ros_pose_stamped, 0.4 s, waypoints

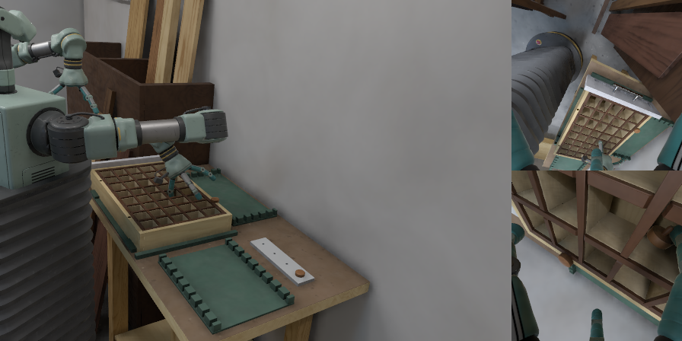R 464 -318 73, 17 -59 -79, 72 62 -31, 142, tips 0 -95 138, 82 50 138, -82 48 139. L 445 210 265, 0 -1 -100, 89 45 0, 142, tips 0 109 127, 95 -55 129, -95 -55 129. Base. Camera -691 -1046 715, 85 38 -37, 44 -89 11
right_pose: {position: {x: 0.4637, y: -0.3179, z: 0.0727}, orientation: {x: 0.354, y: 0.876, z: -0.257, w: 0.201}}
right_gripper: {position: 0.1421}
right_thumb: {thumb_x: 0.0000, thumb_y: -0.0952, thumb_z: 0.1380}
right_index: {index_x: 0.0820, index_y: 0.0495, index_z: 0.1382}
right_middle: {middle_x: -0.0822, middle_y: 0.0478, middle_z: 0.1385}
left_pose: {position: {x: 0.4446, y: 0.2101, z: 0.2646}, orientation: {x: 0.525, y: 0.851, z: -0.002, w: 0.002}}
left_gripper: {position: 0.1421}
left_thumb: {thumb_x: 0.0000, thumb_y: 0.1092, thumb_z: 0.1270}
left_index: {index_x: 0.0949, index_y: -0.0549, index_z: 0.1290}
left_middle: {middle_x: -0.0949, middle_y: -0.0548, middle_z: 0.1290}
base: {forward: 0.0000, left: 0.0000, turn_left: 0.000}

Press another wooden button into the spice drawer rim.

right_pose: {position: {x: 0.4641, y: -0.3183, z: 0.0723}, orientation: {x: 0.352, y: 0.876, z: -0.259, w: 0.204}}
right_thumb: {thumb_x: 0.0000, thumb_y: -0.0954, thumb_z: 0.1379}
right_index: {index_x: 0.0788, index_y: 0.0484, index_z: 0.1392}
right_middle: {middle_x: -0.0816, middle_y: 0.0477, middle_z: 0.1386}
left_pose: {position: {x: 0.4445, y: 0.2096, z: 0.2647}, orientation: {x: 0.525, y: 0.851, z: -0.002, w: 0.002}}
left_thumb: {thumb_x: 0.0000, thumb_y: 0.1093, thumb_z: 0.1269}
left_index: {index_x: 0.0957, index_y: -0.0555, index_z: 0.1280}
left_middle: {middle_x: -0.0957, middle_y: -0.0554, middle_z: 0.1280}
base: {forward: -0.0003, left: -0.0001, turn_left: 0.000}
